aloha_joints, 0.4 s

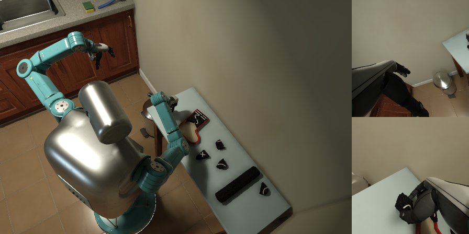R joints 55 1 -56 87 4 -101 69, 545 -5 878, 0 0 -100, 96 -28 0, 22, tips 15 21 124, 15 71 125, 6 44 64. L joints 94 83 -55 124 83 -88 39, 431 368 1130, 0 0 -100, -100 0 0, 96, tips 15 12 123, 21 -106 124, 4 -106 125. Torso joints 285. Base. Camera -112 -418 2055, 45 25 -86, 58 -82 6
[1.647, 1.452, -0.960, 2.160, 1.451, -1.532, 0.686, 1.00, 0.015, 0.012, 0.123, 0.021, -0.106, 0.124, 0.004, -0.106, 0.125, 0.966, 0.012, -0.980, 1.527, 0.071, -1.765, 1.196, 0.22, 0.015, 0.021, 0.124, 0.015, 0.071, 0.125, 0.006, 0.044, 0.064, 0.285, 0.000, 0.000, 0.000]

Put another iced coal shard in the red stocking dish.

[1.648, 1.452, -0.959, 2.161, 1.451, -1.533, 0.686, 1.00, 0.015, 0.012, 0.123, 0.021, -0.106, 0.124, 0.004, -0.106, 0.125, 0.948, 0.254, -0.920, 1.739, 0.347, -1.549, 0.795, 0.07, 0.016, 0.033, 0.121, 0.016, 0.058, 0.123, 0.006, 0.044, 0.063, 0.285, 0.000, 0.000, 0.000]
